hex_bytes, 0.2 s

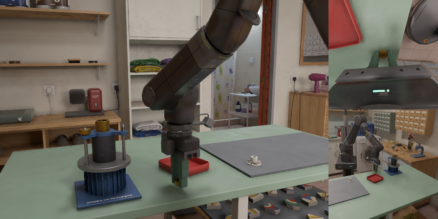R 35 292 675, -1 100 0, 50 0 -87, 24. Camera 318, 0 16 99, 100 1 0

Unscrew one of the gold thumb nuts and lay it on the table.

7F57F9821800800800CF4
